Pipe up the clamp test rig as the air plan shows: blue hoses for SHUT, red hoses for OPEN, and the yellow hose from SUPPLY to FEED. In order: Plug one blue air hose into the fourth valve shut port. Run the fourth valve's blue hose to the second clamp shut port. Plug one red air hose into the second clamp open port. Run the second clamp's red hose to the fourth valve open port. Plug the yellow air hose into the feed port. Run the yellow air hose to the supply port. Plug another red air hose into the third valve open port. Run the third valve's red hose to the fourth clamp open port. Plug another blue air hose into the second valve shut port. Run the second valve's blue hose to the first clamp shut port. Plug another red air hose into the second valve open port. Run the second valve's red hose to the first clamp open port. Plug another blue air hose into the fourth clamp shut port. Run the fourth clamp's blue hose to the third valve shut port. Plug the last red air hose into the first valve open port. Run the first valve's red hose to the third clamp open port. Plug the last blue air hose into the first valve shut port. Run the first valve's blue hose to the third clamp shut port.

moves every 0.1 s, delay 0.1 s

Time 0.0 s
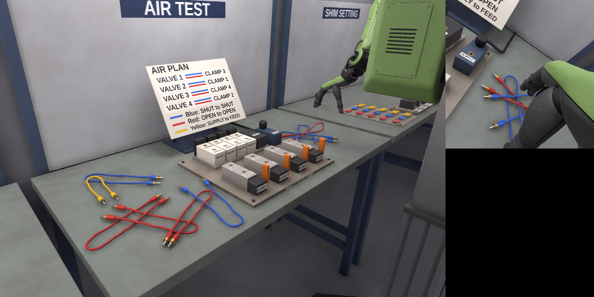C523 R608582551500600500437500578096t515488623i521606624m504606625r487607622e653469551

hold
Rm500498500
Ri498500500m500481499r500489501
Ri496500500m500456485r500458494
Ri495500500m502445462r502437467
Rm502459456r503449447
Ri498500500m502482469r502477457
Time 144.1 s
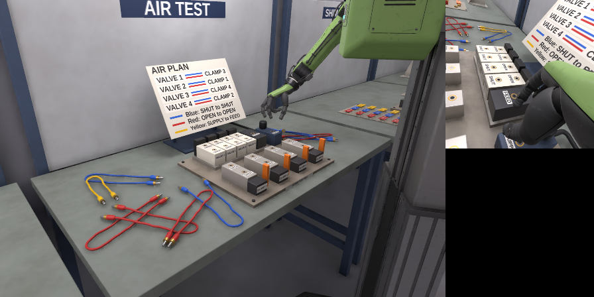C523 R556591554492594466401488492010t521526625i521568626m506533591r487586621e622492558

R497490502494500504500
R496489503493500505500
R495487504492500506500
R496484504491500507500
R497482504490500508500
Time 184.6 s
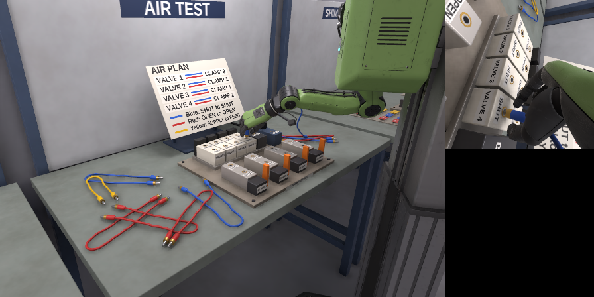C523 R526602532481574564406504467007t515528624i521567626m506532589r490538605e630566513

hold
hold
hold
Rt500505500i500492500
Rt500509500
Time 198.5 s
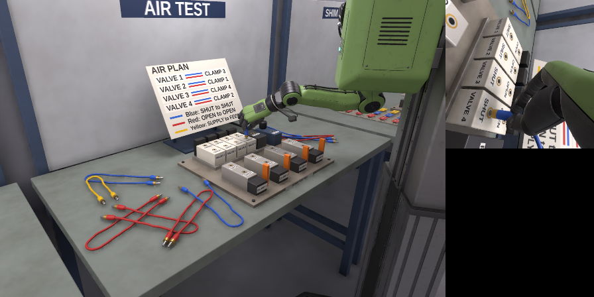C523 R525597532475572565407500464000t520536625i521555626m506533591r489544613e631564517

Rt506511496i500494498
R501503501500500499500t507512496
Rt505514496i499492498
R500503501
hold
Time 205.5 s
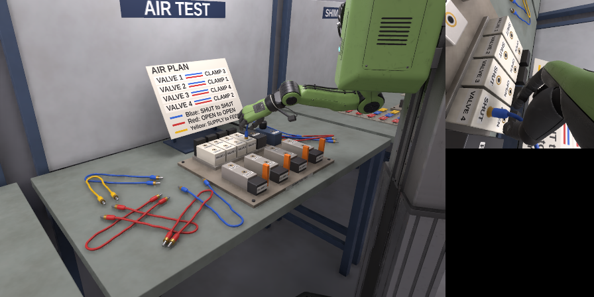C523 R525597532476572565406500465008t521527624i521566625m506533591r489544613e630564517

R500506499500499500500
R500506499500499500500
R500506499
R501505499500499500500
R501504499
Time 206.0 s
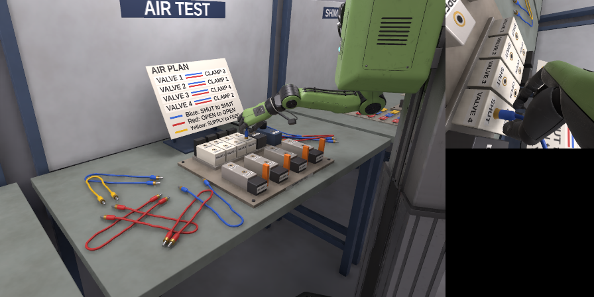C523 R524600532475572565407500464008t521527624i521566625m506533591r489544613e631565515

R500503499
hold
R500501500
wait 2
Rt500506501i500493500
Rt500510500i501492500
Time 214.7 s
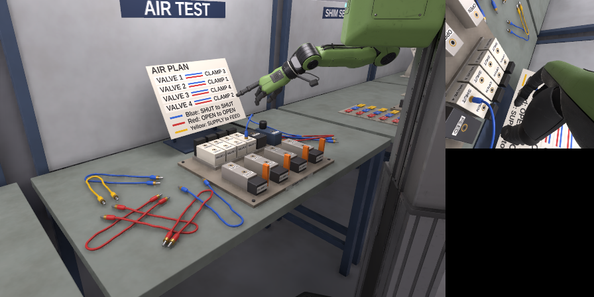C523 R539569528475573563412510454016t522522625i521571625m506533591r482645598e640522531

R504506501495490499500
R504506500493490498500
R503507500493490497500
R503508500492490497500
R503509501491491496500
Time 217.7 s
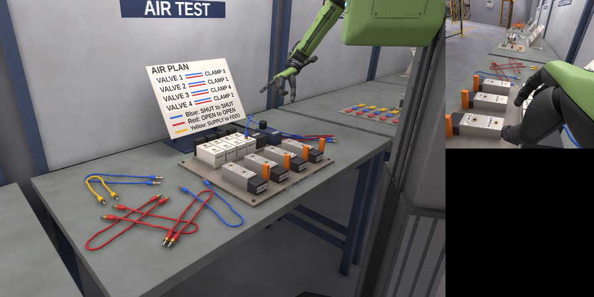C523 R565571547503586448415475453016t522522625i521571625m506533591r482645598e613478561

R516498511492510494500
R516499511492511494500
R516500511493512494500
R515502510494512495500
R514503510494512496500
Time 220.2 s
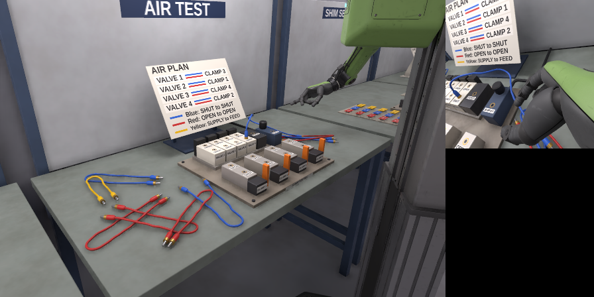C523 R595586576454560434422509562016t522522625i521571625m506533591r482645598e638506543

R504503504499504499500
R502503502499503499500
R501502501
R501500500500501500500
R500500500
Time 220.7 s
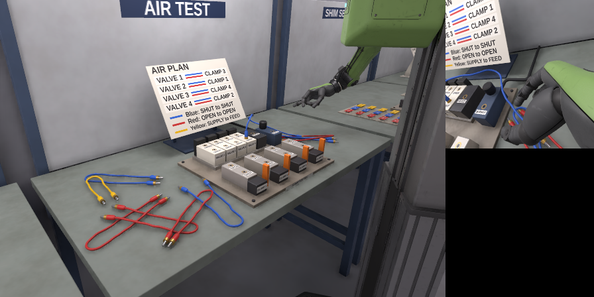C523 R597587578450559436427512568016t522522625i521571625m506533591r482645598e639508542

hold
hold
R499497501501499500500
R497495503502498500500
R495492505503496500500
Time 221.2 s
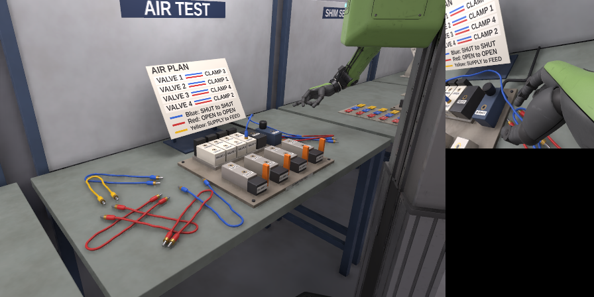C523 R597587578451560437427511567016t522522625i521571625m506533591r482645598e639508543

R494490506504495500500
R493489507505494500500
R492487508505493500500
R490484510506492500500
R489482510507491501500
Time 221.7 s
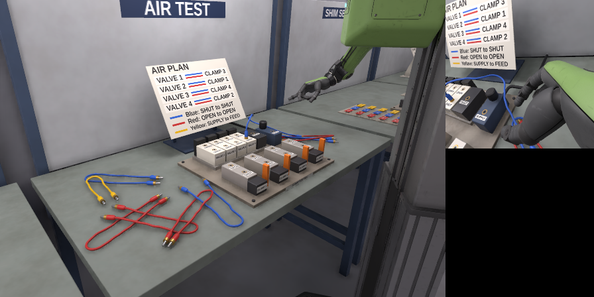C523 R593581582458565437420506559016t522522625i521571625m506533591r482645598e636504546

R487480510508489501500
R486478511508489501500
R485478511508489500500
R485478509508488500500
R484478508508488501500
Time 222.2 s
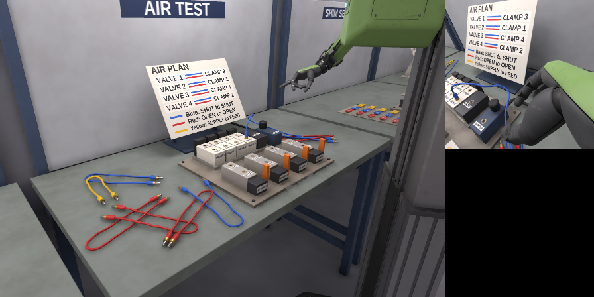C523 R586570589470574439409497541016t522522625i521571625m506533591r482645598e630496552

R483478507508488501500
R483478506507488501500
R483479506507488501500
R483479505507488501500
R482479505507488501500
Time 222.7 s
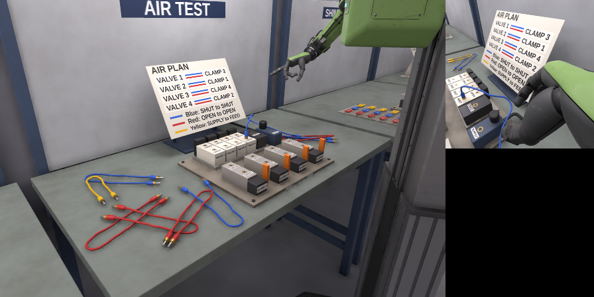C523 R578559593482582445402491518016t522522625i521571625m506533591r482645598e622487558

R482479504507488501500
R482479502507487501500
R482480501507487500500
R481480500506487500500
R481480500506487501500
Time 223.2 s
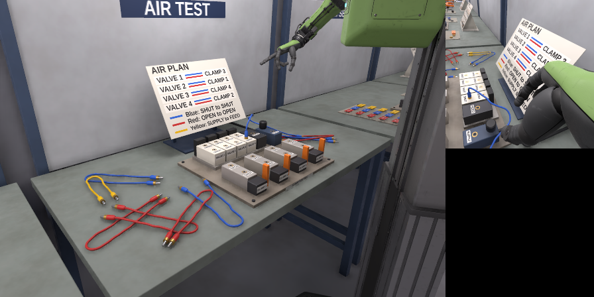C523 R568548595494588453401489493016t522522625i521571625m506533591r482645598e612478561

R481480499506488501500
R481480499506488501500
R481481498506487501500
R481482496505487501500
R481483496505488501500
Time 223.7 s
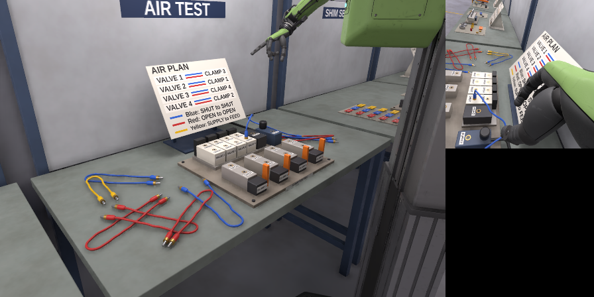C523 R558538595502593463406489467016t522522625i521571625m506533591r482645598e602469563

R483484496505489501500
R484486495504489500500
R485487495504490500500
R487488495503491501500
R488490495503492501500
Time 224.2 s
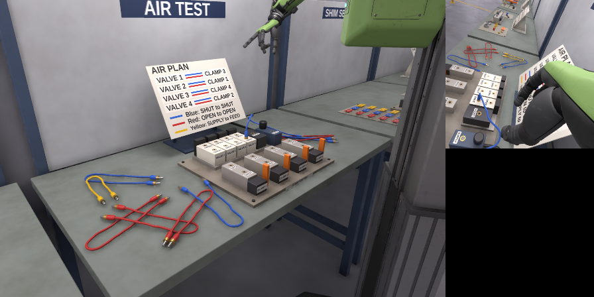C523 R549530593508595471415492448016t522522625i521571625m506533591r482645598e592463562

R489491495502493500500
R491493496502494500500
R493494496502495500500
R494495497501495500500
R495496497501496500500
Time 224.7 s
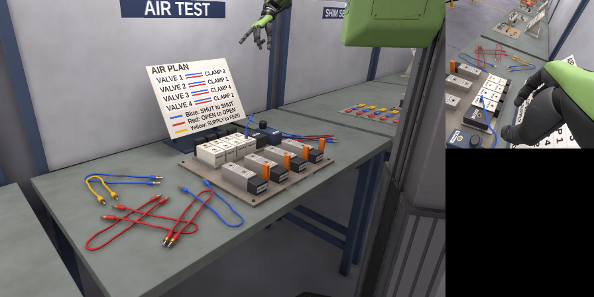C523 R544526591511596476422494437016t522522625i521571625m506533591r482645598e587459561

R497497498
hold
hold
R500500500
hold
B500500506
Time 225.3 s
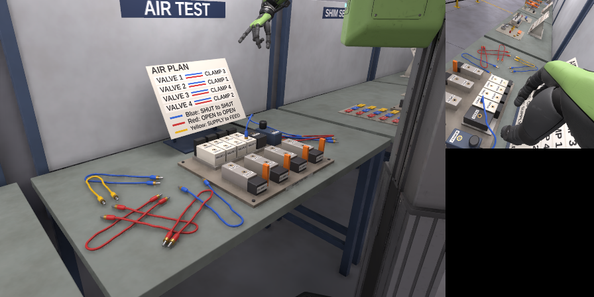C523 R543525591512597477424494435016t522522625i521571625m506533591r482645598e585458561

B500500517
B500500531
R497500499 B500500543
B500500552
R498499498 B500500560
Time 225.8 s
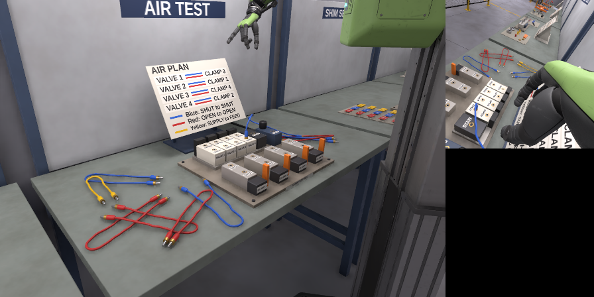C523 R527525584514597478431494428016t522522625i521571625m506533591r482645598e575458559

B500500568
B500500573
R499500499 B500500575
B500500576
B500500575
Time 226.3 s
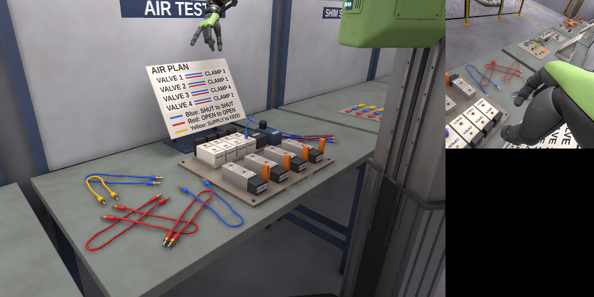C523 R489525558519597483452494412016t522522625i521571625m506533591r482645598e543458547

B500500571
B500500565
R501500500500500501500 B500500558
B500500549
R501499501 B500500538
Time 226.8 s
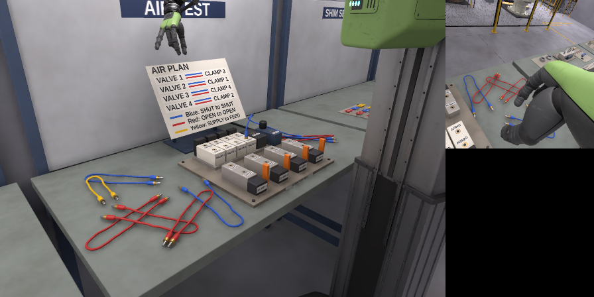C523 R462525525523597488476494403016t522522625i521571625m506533591r482645598e515458528

B500500526
R502500501 B500500514
R502500502 B498500503
B492500498
B483500495
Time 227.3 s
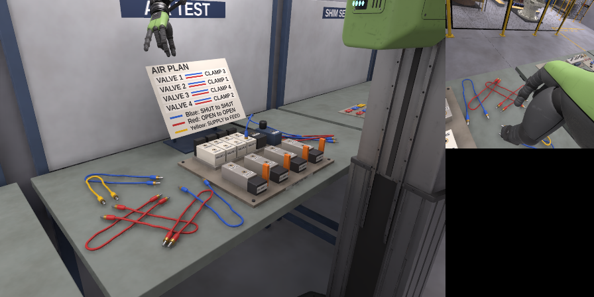C523 R456525516523597490482494402016t522522625i521571625m506533591r482645598e508458520

B473500493
B464500491
B457500490
B450501489
B444501487
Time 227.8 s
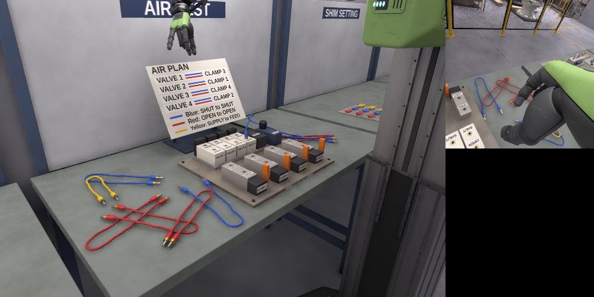C523 R475525528523597489480494402016t522522625i521571625m506533591r482645598e524458529

B439501488
B435501487
B432501486
B431501486
B432501486
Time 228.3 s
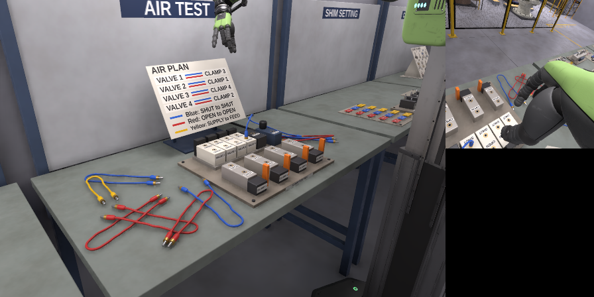C523 R513525549522597488474494404016t522522625i521571625m506533591r482645598e561458547

B433501485
B435501486
B438501487
B443501488
B450500490
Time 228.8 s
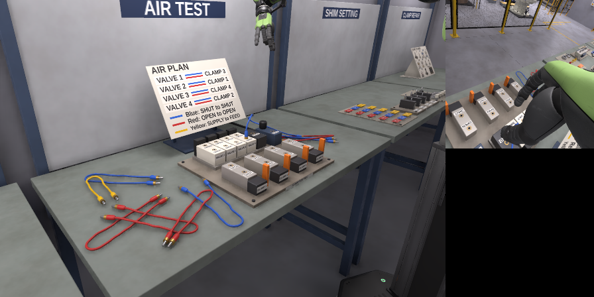C523 R552525569521597486469494405016t522522625i521571625m506533591r482645598e600458564

B457500492
B464500492
B472500493
B482500496
B491500498
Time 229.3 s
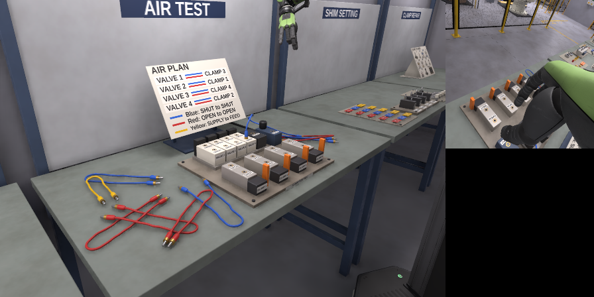C523 R575525578521597486467493406016t522522625i521571625m506533591r482645598e625458573

hold
hold
hold
hold
hold
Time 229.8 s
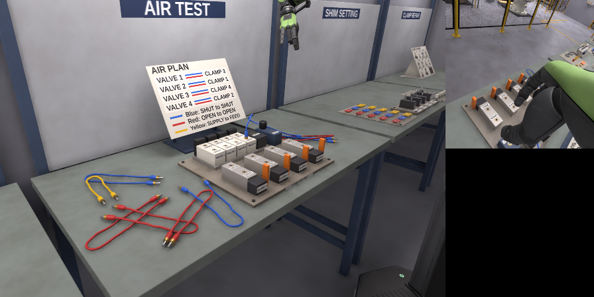C523 R575525578521597486466494406016t522522625i521571625m506533591r482645598e627458574

hold
R500502499
R499506499e500506500
R499510500e500511500
R500513500e500515500
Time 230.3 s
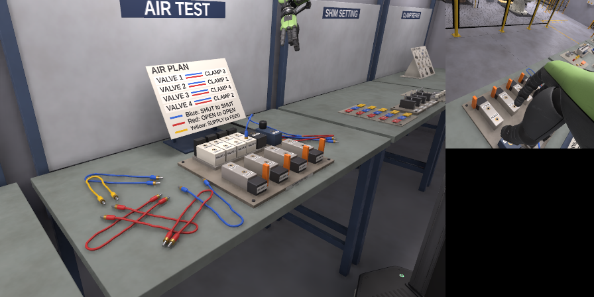C523 R575527579521597486466494406016t522522625i521571625m506533591r482645598e627459574

R500515500e500517500
R500519500e500520500
R500523499e500522500
R500526499e500522501
R500526500e500522501
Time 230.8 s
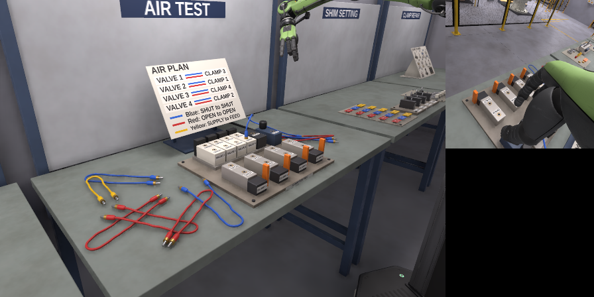C523 R575538578521597486466494406016t522522625i521571625m506533591r482645598e627469574

R500523500e500522500
R500522500e500522500
R500521500e500522500
R500523500e500522500
R500523500e500522500
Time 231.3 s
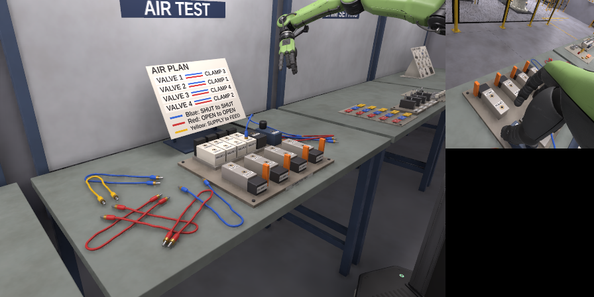C523 R575551579521597486466494406016t522522625i521571625m506533591r482645598e627481574

R500522500e500522500
R499522500e500522500
R499522500e500522500
R500523499e500522500
R500523500e500522500
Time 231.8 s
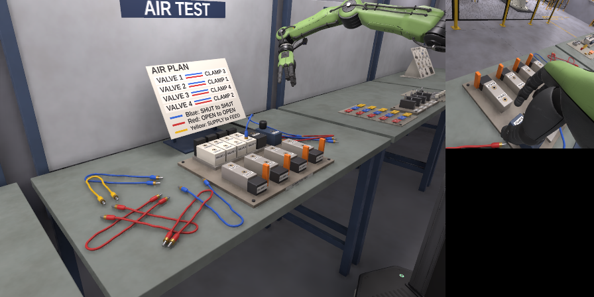C523 R575564579521597486466494406016t522522625i521571625m506533591r482645598e627494574

R500521500e500522500
R500521500e500522500
R500522500e500522500
R500522500e500522500
R499522500e500522500
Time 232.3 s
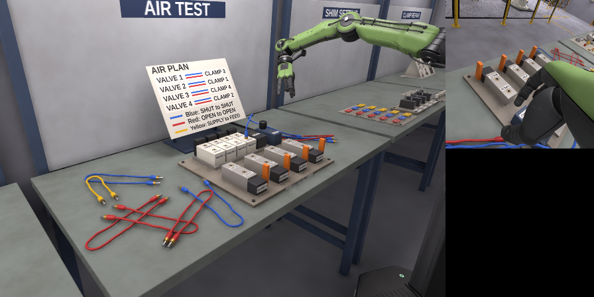C523 R576576579521597486466494406016t522522625i521571625m506533591r482645598e627507574

R499523500e500522500
R500523500e500522500
R500523500e500522500
R500522500e500522500
R500523499e500522500
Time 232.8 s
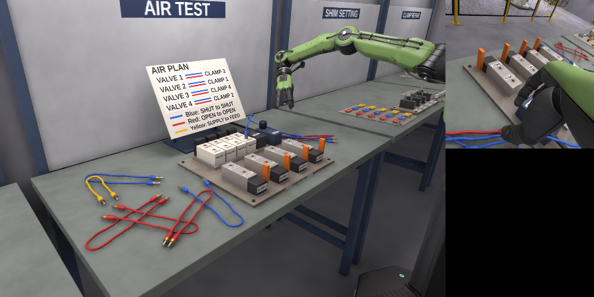C523 R575589579521597486466494406016t522522625i521571625m506533591r482645598e627519574

R500522499e500522500
R500521500e500522500
R499522500e500522500
R500522500e500522500
R500521500e500521500
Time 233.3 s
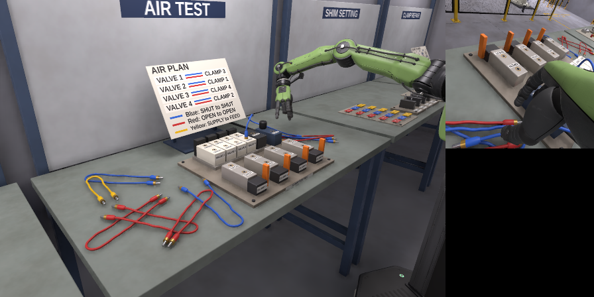C523 R575601579521597486466494406016t522522625i521571625m506533591r482645598e627531574

R500518500e500520500
R500514500e500518500
R500510500e500513500
R500506499
R500503499
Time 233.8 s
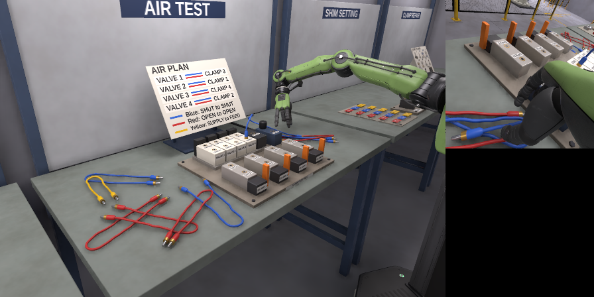C523 R575609579521597486466494406016t522522625i521571625m506533591r482645598e627541574

hold
hold
hold
Rt493507499i500495500
hold
hold
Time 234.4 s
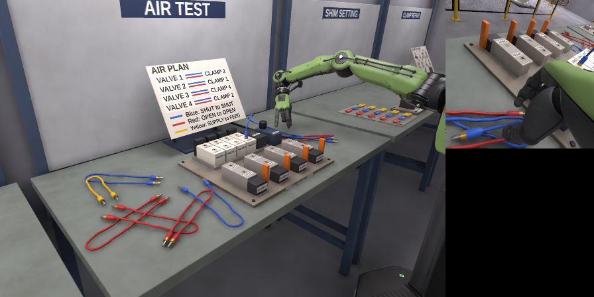C523 R575609579521597486466494406011t518525625i521569625m506533591r482645598e627542574

hold
Rt500501500
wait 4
R502501500499499499500
R504502499499499498500
R506503499499499497500
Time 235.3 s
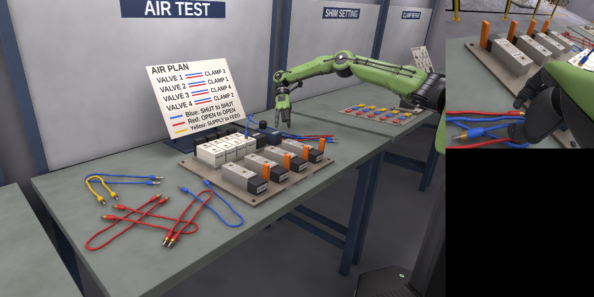C523 R576610579522597486467494406006t515529624i521566625m506533591r482645598e627543574

R508504499500499497500
R511507499500498496500
R513510500499498495500
R513512502498498495500
R513511503498498495500
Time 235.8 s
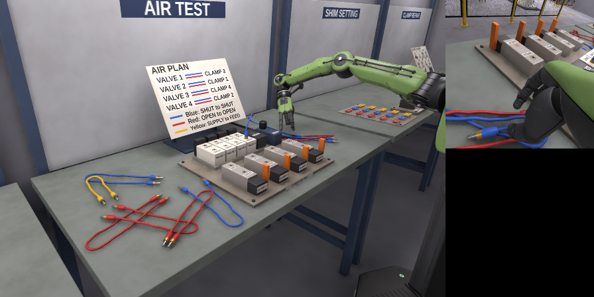C523 R581613578529595485469495405006t515529624i521566625m506533591r482645598e627543574

R512510503499498496500r500502497
R512511502500498498500r499501498
R509511502500499500500r500499500
R506511501499499502500r500498502
R503510501499500502500
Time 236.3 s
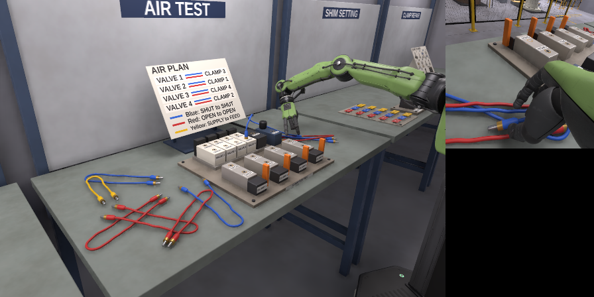C523 R587619580534593484472494404006t515529624i521566625m506533591r482647594e627547575

R501508500500500502500
R501506500500500502500
R501504499
hold
hold
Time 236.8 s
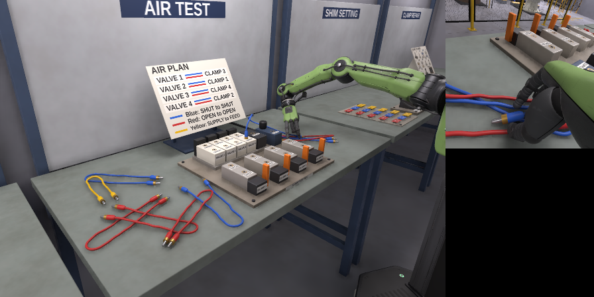C523 R588622580530594483472492404006t515529624i521566625m506533591r482645597e629549576

hold
hold
hold
hold
hold
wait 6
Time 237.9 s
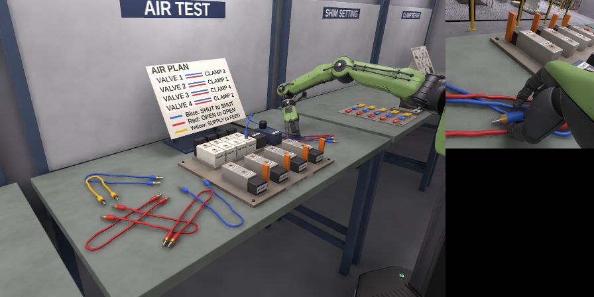C523 R588622580530594484472492404006t516529624i521566625m506533591r482645597e629549576

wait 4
R502504500
R503505500
R503506500
R503506500
R503506499
R503506499
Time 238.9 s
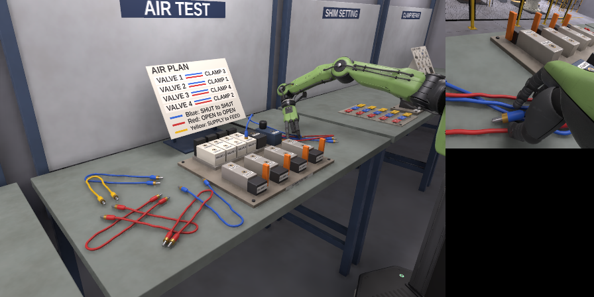C523 R588623580530594484472493404005t515530624i521566625m506533591r482645597e629549576

hold
hold
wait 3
Rt499504501i500495500
hold
Ri500495500
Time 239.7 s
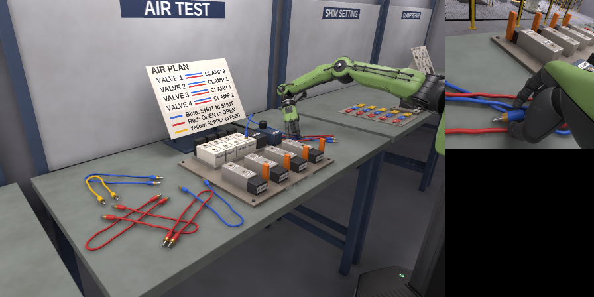C523 R588623581530594484472493404003t515531624i521564625m506533591r482645597e629549576

hold
hold
Rt499502500
hold
hold
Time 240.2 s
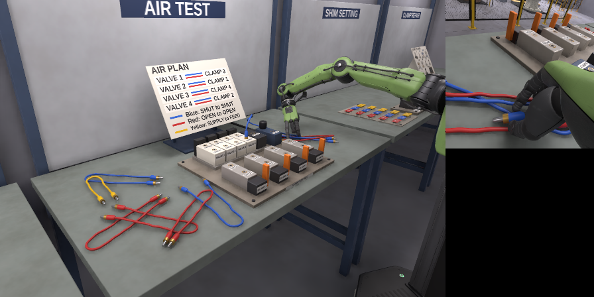C523 R588622581530594484472493404000t516533625i521561625m506534592r482645597e629549576

hold
hold
hold
hold
hold
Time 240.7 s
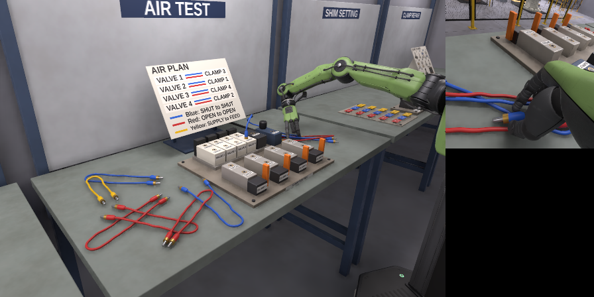C523 R588622581530594484472493404000t516532625i521561625m506534592r482645597e629549576

hold
hold
hold
hold
hold
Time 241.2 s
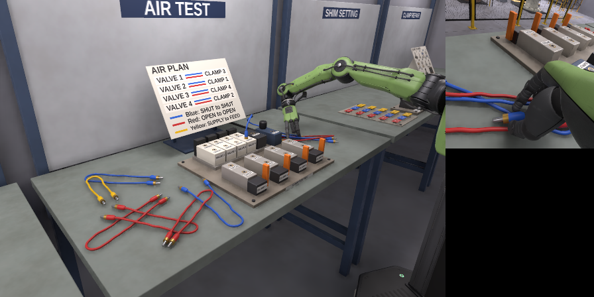C523 R588622581530594484472493404000t516532625i521561625m506534592r482645597e629549576

R503507497
R503507496499500499500
R503507495499500498500
R503507495
R503507495499501499500
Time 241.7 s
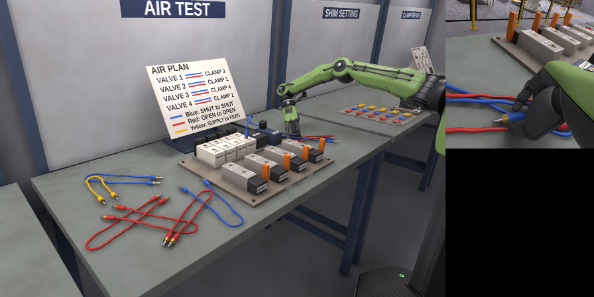C523 R588623580532594485473494404000t516532625i521561625m506534592r482645597e628549576

R503507495499501499500
R503507496499500499500
hold
hold
hold
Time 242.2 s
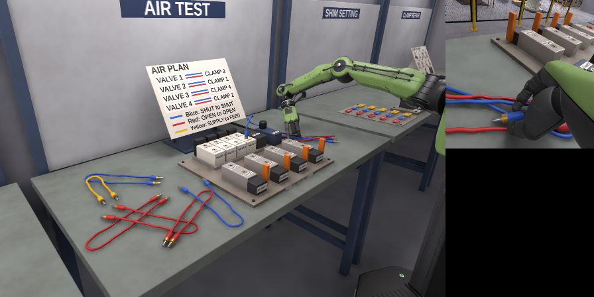C523 R588623579533593485472494404000t516532625i521561625m506534592r482645597e628548576

R503507498500501499500
R502506498
R502506498501500498500
R502506498501500498500
R502505498501501498500
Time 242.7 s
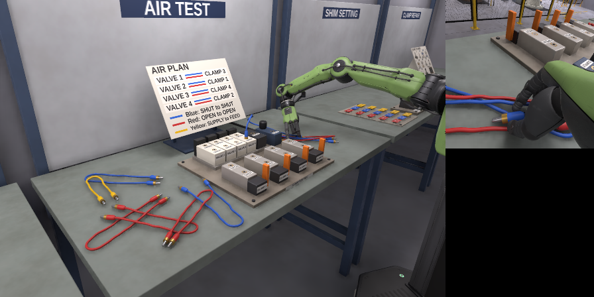C523 R588623579535592486472496404000t517532625i521561625m506534592r482645597e627548575

R502505498
R501505498500501498500
R501504498500500498500t497504499
R500504498501500498500t498503499
R500503498501500498500t498502499
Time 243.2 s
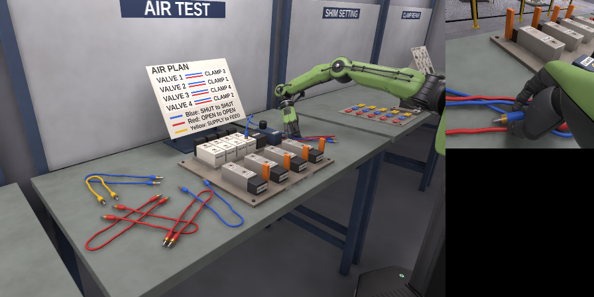C523 R588623579538592488472499404000t517532625i521561625m506534592r482645597e626548574

R501503498501501498500
R501503498501501498500t498502500
R500502498501500498500
R500502498501500499500
R500502499501500499500
